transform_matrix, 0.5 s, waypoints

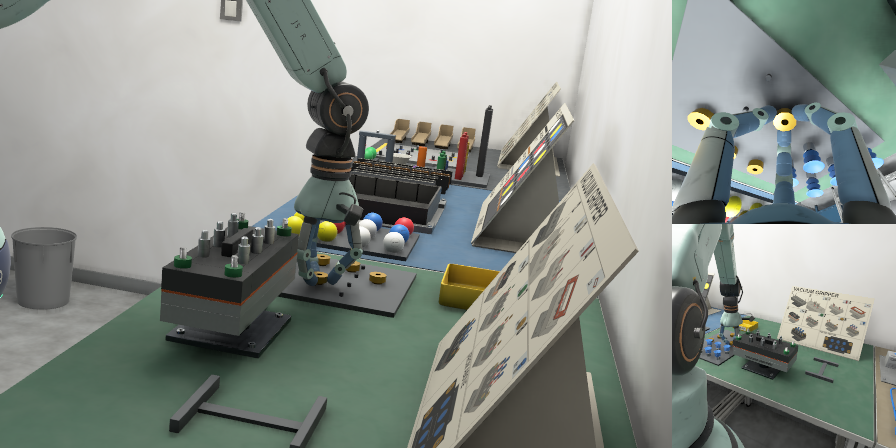R 491 162 27, 0 0 -100, -100 5 0, 21, tips 0 -18 146, 17 9 146, -15 9 146. Base. Camera 529 -1017 401, -2 97 -24, 99 4 10
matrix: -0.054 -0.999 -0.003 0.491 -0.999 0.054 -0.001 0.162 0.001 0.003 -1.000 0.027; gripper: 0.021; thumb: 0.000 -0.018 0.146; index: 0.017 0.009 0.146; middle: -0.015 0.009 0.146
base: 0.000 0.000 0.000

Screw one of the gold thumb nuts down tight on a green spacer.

matrix: -0.054 -0.999 -0.002 0.452 -0.999 0.054 0.000 0.131 0.000 0.002 -1.000 0.107; gripper: 0.006; thumb: 0.000 -0.010 0.142; index: 0.006 0.004 0.140; middle: -0.004 0.002 0.140
